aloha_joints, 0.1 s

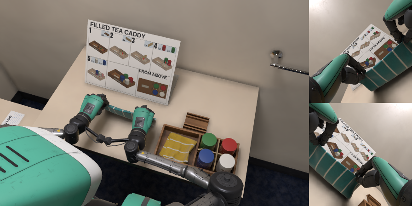R joints 70 42 -97 120 -22 -75 93, 531 -55 103, 67 0 -74, 73 14 66, 0, tips 15 38 125, 24 49 125, 7 49 126, -10 43 56, -22 42 51. L joints 59 55 -86 124 -25 -65 90, 532 117 104, 67 0 -74, -74 14 -66, 0, tips 15 -38 125, 24 -48 125, 6 -49 126, -10 -43 56, -22 -41 51. Torso joints 249. Base. Camera -45 -283 1072, 54 17 -82, 30 -95 0
[1.034, 0.952, -1.494, 2.160, -0.435, -1.134, 1.569, 0.00, 0.015, -0.038, 0.125, 0.024, -0.048, 0.125, 0.006, -0.049, 0.126, -0.010, -0.043, 0.056, -0.022, -0.041, 0.051, 1.214, 0.742, -1.685, 2.087, -0.378, -1.302, 1.620, 0.00, 0.015, 0.038, 0.125, 0.024, 0.049, 0.125, 0.007, 0.049, 0.126, -0.010, 0.043, 0.056, -0.022, 0.042, 0.051, 0.249, 0.000, 0.000, 0.000]

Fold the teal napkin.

[0.986, 0.973, -1.512, 2.213, -0.501, -1.176, 1.583, 0.00, 0.016, -0.052, 0.120, 0.022, -0.042, 0.122, 0.006, -0.041, 0.122, -0.010, -0.042, 0.056, -0.021, -0.041, 0.052, 1.168, 0.751, -1.704, 2.142, -0.439, -1.363, 1.632, 0.00, 0.016, 0.052, 0.120, 0.022, 0.043, 0.123, 0.006, 0.043, 0.123, -0.011, 0.043, 0.056, -0.021, 0.042, 0.051, 0.249, 0.000, 0.000, 0.000]
